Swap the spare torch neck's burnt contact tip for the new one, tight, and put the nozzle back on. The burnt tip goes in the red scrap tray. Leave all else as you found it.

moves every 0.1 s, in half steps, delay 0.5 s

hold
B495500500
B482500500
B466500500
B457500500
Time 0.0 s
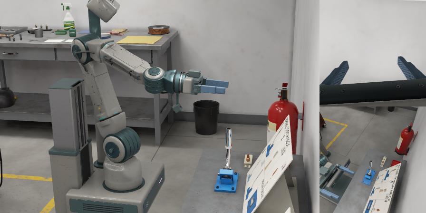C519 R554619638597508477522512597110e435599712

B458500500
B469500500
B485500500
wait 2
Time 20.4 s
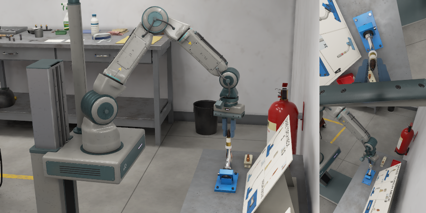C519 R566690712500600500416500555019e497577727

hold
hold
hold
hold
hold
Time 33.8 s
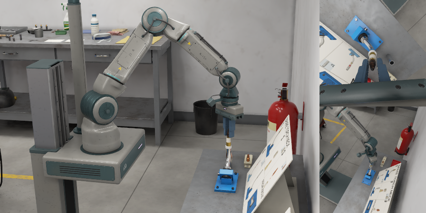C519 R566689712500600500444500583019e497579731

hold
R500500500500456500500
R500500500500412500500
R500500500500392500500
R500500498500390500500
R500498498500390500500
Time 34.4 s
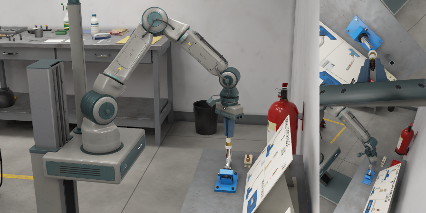C519 R566689711500600500443500582011e497579731

R502498498500392500500
R502498498500392500500
R504498497500390498500
R504498499500390498500
R504498499500392498500
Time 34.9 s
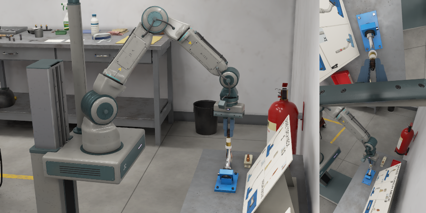C519 R566689712500600500403500524011e497576724

R504498499500392500500
R506498499500390498500
R506498499500390498500
R506498501500390498500
R506498501502390498500
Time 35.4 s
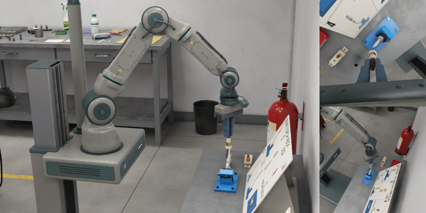C519 R565689712500600500428500431011e498575715

R506498501502392498500e502500475
R506498501500392498500
R504498501500390498500
R505498503502390498500
R505498503502390500500
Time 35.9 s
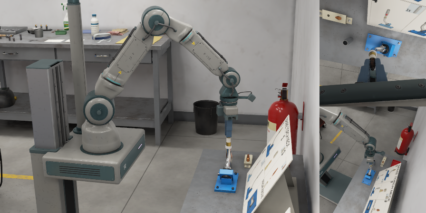C519 R565689711499600499519500402011e498574706

R505498503500390500500
R503496504502392498500
R503496504502392500500
R503496504500390500500
R500496502502390500500
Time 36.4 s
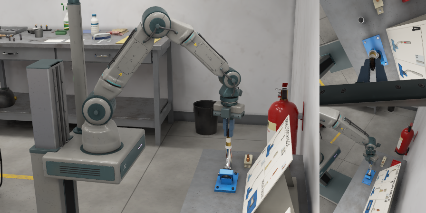C519 R566689711500600500593500464011e499574699

R500496502502398500510
R500496502500436500508
R500498500500476500500
R500502500
R500502500502508500500
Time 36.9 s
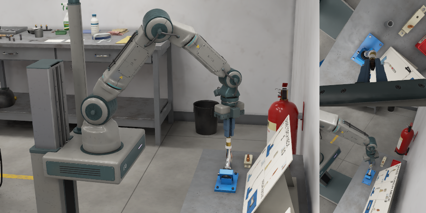C519 R566689711500600499580501560011e500576690

R498500500500546500500
R498500500500586500500
R500500502500606500500
R500500500500610500500
R500498500500608500500
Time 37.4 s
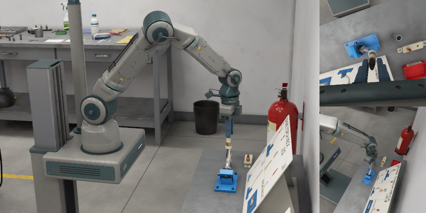C519 R566689712500600500542500591019e501577686

R500500500500608500500
R500500500500610500500
R500500500500610500500
R500500500500608500500
R500500500500608500500
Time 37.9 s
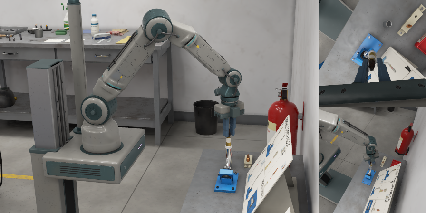C519 R566689712500600500592500540019e500575692

R500500500500610500500
R498500500500610500500
R498500500502610500500
R500500500502608500500e498502535
R500500500500608502500
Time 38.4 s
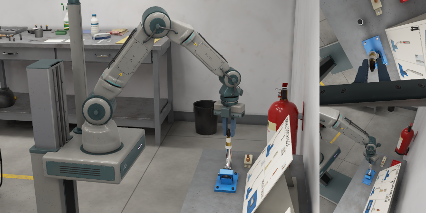C519 R566689712500600500583500444019e499574700

R500500500500608502500
R500500500500610500500
R500500498500610500500
R500500500500610500500
R500500500500608500500
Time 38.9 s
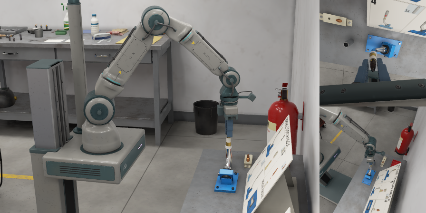C519 R566689711500600500496500400019e498574709

R500500500500608500500
R500500500500610500500
R500502500500610500500
R500500500500608500500
R500500500500608500500
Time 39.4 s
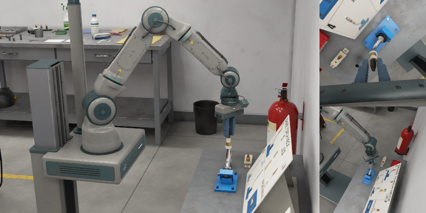C519 R566689711500600500414500450019e498575717

R500500500500602500500
R500500500500564500500
R500500500500524500500
hold
R500500500500500500481
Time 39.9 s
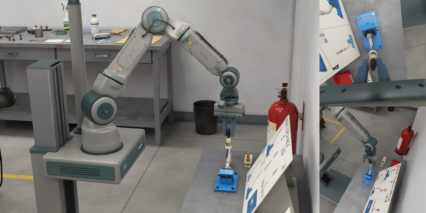C519 R566689711500600500411500546019e497577726

hold
hold
hold
hold
hold
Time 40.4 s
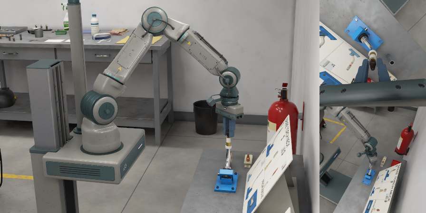C519 R566689711500600500444500583019e497579731

R500500500500454500500
R500500500500410500500
R500500500500392500500
R500500498500392500500
R500500498500392500500
R502498498500390500500
R502498498500390500500
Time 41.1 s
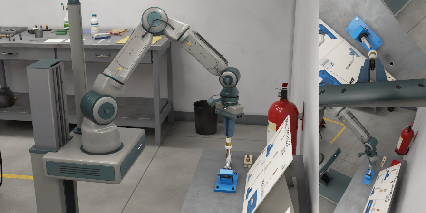C519 R566689712500600500434500575011e497578729

R504498497500390498500
R504498497500392498500
R504498499500392498500e502498475
R506498499500390500500
R506498499500390498500
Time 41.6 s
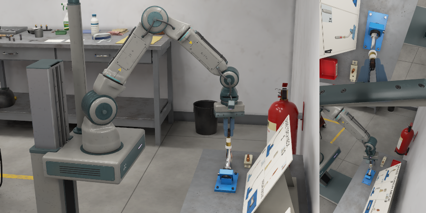C519 R566689712500600500401500485011e497575720

R506498499502390498500
R506498499502392498500
R506498501500392498500
R506498501500390498500
R506498501502390498500
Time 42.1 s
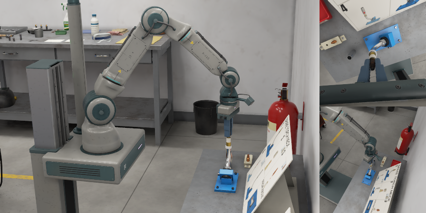C519 R565689712499600500460499408011e498574712

R507498503502390498500
R505498503500390498500
R505498503502392498500
R505498503502392500500
R503498504500390500500
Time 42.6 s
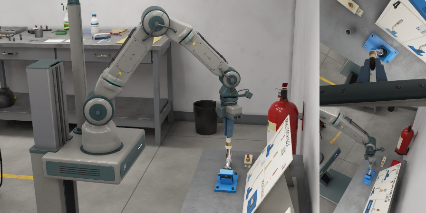C519 R565689711499600500556500417011e498574704

R503498504502390500500
R503496504502390500500
R501496504500390500500
R500496502502398500510
R500496502502436500508
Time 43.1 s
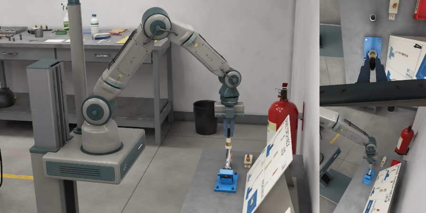C519 R566689711499600499600501503011e499575695

R500498502500476500500
hold
R500502500500508500500
R498500498500546500500
R498498500500586500500
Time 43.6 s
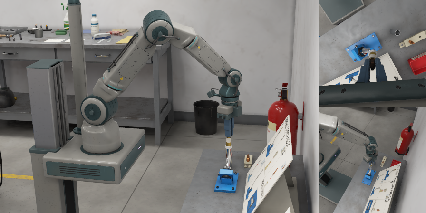C519 R566689711500600500552500585013e500577686

R500500502502606500500
R500500500502610500500
R498500498500610500500e495492541
R500500500500608502500
R500500502500608500500
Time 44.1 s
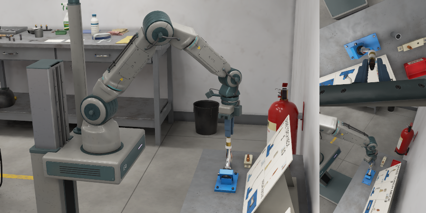C519 R566689711500600500554500584019e500577687

R500500500500610500500
R500498500500610500500
R500500500500608502500
R500500500500608502500
R500500500500610500500
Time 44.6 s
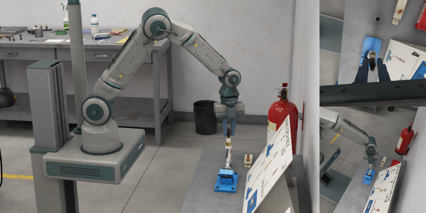C519 R566689712500600500600500501019e499575696

R500500500500610500500
R498500500500608500500
R500500500500608500500
R500500500500608500500
R500500500500610502500
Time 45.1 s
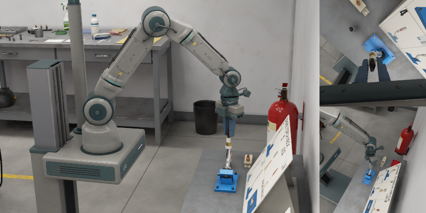C519 R566689711500600500554500416019e498574704

R500500500500610502500
R500500500500610500500
R500500500500608500500
R500500500500608500500e498506539
R500502500500608500500
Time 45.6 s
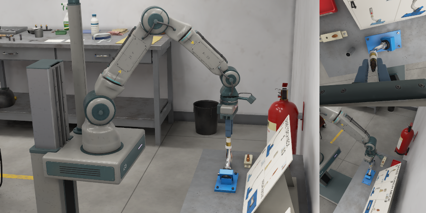C519 R566689712500600500458500409019e497574712

R498502500500610500500
R500500498500610500500
R500500500500608500500
R500500502500602500500
R500500500500564500500
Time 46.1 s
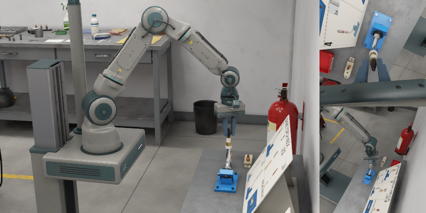C519 R566689711500600500401500487019e497576720

R500500498500524500500
hold
R500500500500500500481
hold
hold
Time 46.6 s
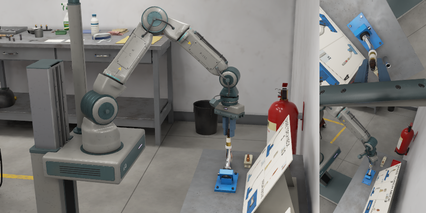C519 R566689712500600500435500576019e497578730

R500500500
hold
hold
R500498500500456500500
R500498500500414500500
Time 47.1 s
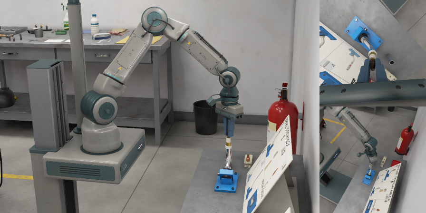C519 R566689711500600500444500583011e497579731

R500496500500396500500
R500494500500396500500
R500494498500396500500
R502494498500396500500
R502494498500396498500
R502494498500396498500
R504494499500394500500
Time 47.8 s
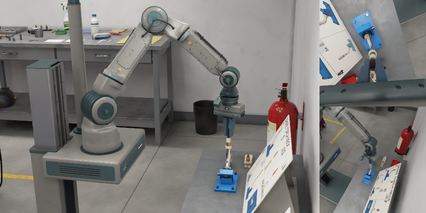C519 R566689712500600500411500545011e497577726

R504494499500394500500
R504494499500396498500
R504494499500404498500
R504496499502438498500
R500496500
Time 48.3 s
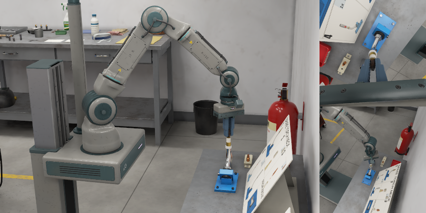C519 R566689712500600500412500453011e497575717

R498496500500496500500
hold
hold
hold
R504478501
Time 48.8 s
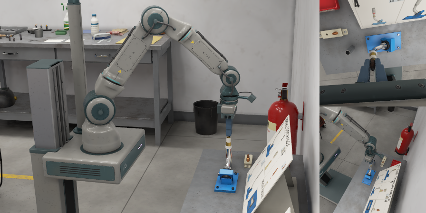C519 R566688711500600500476500403011e497574710

R513460508500496498500
R536470520502486489500
R556494533503478483500
R571506539501474480500
R576506542500474478500
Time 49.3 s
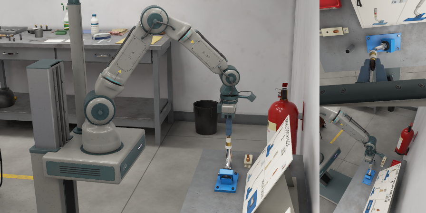C519 R566687712500600500478500402011e497573710

R576510542500474476500
R578516544500474474500
R580530545500476474500
R580542545500478474500
R576556544500482476500
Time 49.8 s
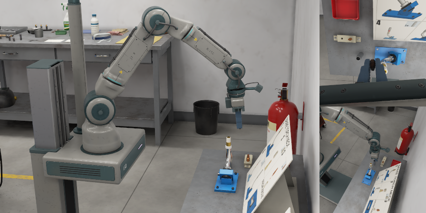C519 R579683719512599502494503400011e498574711

R569566539501488480500
R560574535503494481500
R552576530503498483500
R536562522502500488500
R523542515503500491500
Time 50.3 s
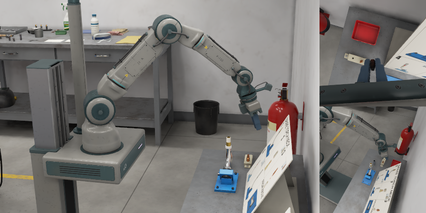C519 R600690730533594506517501401011e508583714

R511520506
hold
R500502500
hold
R502504500
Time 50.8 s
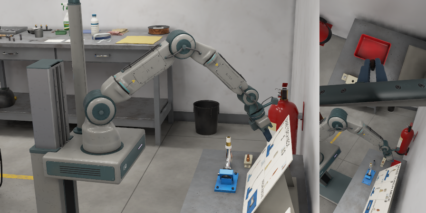C519 R614708738545589509521500402011e520598718

R512518502501500492500
R525538506503500483500
R536556508504500477500
R542562507506500475500
R533556505505500481500
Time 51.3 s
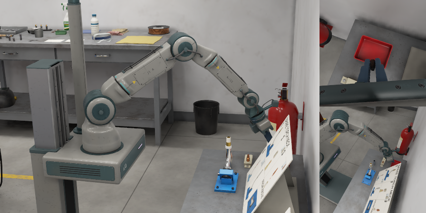C519 R615710739546588510521500402011e522601719

R519546503504500487500
R508538501
R504532499
R500520500
hold
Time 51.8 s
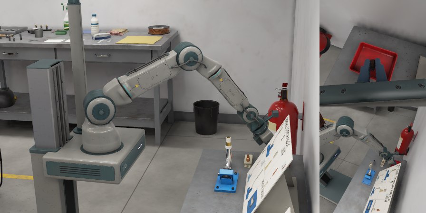C519 R623722740560579513521500402011e527610720

hold
hold
R500500500500500500515
hold
hold
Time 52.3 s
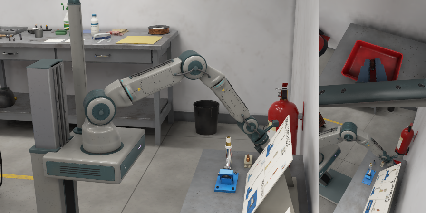C519 R624730741563577514521500402011e531619720

hold
hold
hold
hold
R496476499499500504500
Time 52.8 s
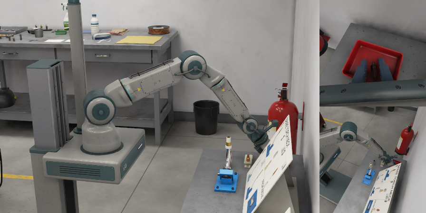C519 R624730741563577514521500402026e531619720

R489452498496500513500
R475436498495500521500
R464440500492498528500
R454458502491496532500
R446476505491496534500
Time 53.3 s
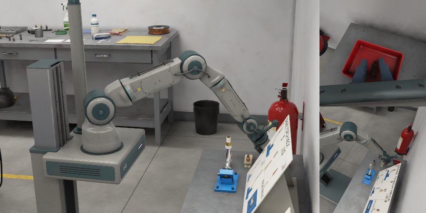C519 R624729741562578514521500402026e530617720

R440494506491496534500
R438502506491496532500
R438506506491494532500e495498517
R438506506491494534500
R440506506491496532500
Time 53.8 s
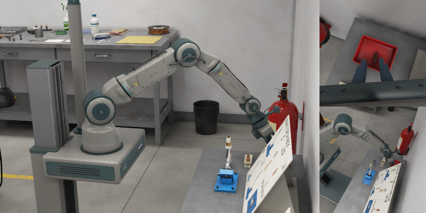C519 R616717741544589510523499403026e525607720

R446506505493496530500
R458504505496496523500
R470504503497498517500
R484502501
hold
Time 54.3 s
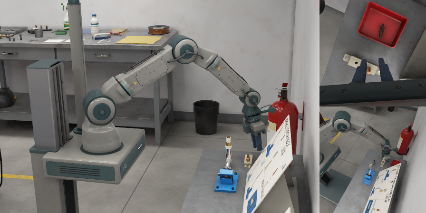C519 R599717742515599503527499404026e523604723

hold
hold
R502518502500498500497
R502538502
R502548502
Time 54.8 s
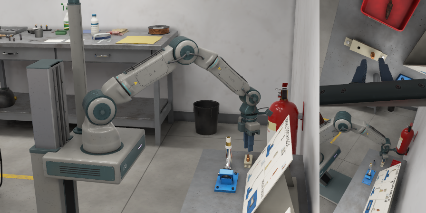C519 R591718743500600500529500404026e523605725

R502546500
R500538500
R500530500
R500514500
hold
hold
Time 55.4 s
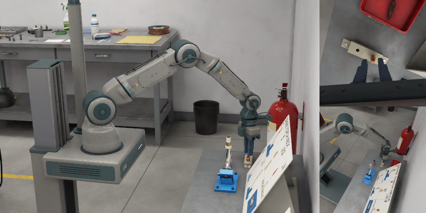C519 R591724744500600500530500405023e526610726

R500500500500500500477
hold
hold
hold
hold
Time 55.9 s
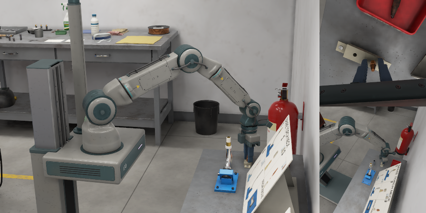C519 R591731744500600500530500405023e527614726

hold
R500476498
R498450498
R495424495
R492410491500502500500
R492400489
R492394487
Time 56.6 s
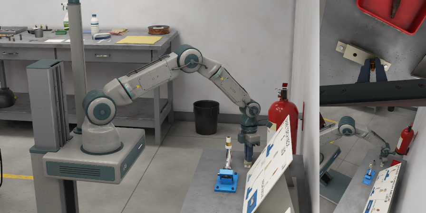C519 R591730744500600500530500405011e527614726

R490392486500502502500
R485392480
R474402468
R462414452498502500500
R449440435
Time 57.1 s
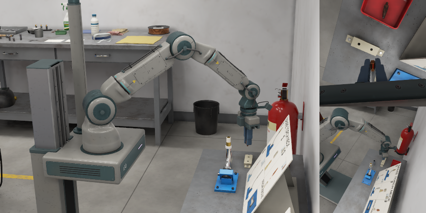C519 R590708742501600500529500404011e521601723

R439464423500502500500
R435484415500504502500
R438496417
R449506435
R462510454
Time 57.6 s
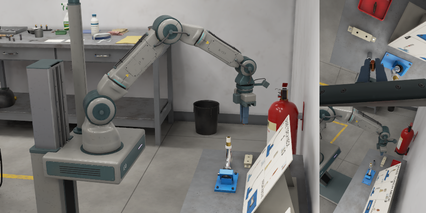C519 R583683733501600500527500404011e508584717

R480518475
R494524491
R500518500
hold
hold
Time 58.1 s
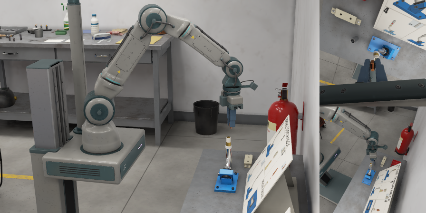C519 R568680714500600500526500403011e496572708

hold
R502514500
R502524498
R502524498
R500516500
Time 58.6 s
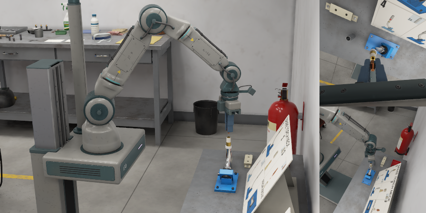C519 R566684712500600500526500403011e496572707

hold
R500504500
hold
hold
R500504500500546500500
